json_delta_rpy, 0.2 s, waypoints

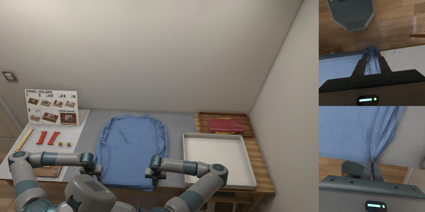R 440 -194 24, 0 3 -100, 0 -100 -3, 6. L 439 195 26, 0 -3 -100, 1 100 -3, 40. Base. Camera -168 -234 1349, 71 3 -70, 5 -100 2

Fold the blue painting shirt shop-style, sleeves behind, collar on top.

{"right": {"position": {"x": 3.0, "y": 3.7, "z": 8.2}, "rotation": {"roll": -1.1, "pitch": -0.3, "yaw": 0.0}, "grip": 0.03}, "left": {"position": {"x": 1.6, "y": 0.6, "z": 17.2}, "rotation": {"roll": 0.1, "pitch": 0.0, "yaw": 0.0}, "grip": 0.36}, "base": {"forward": 0.1, "left": 0.0, "turn_left": 0.0}}
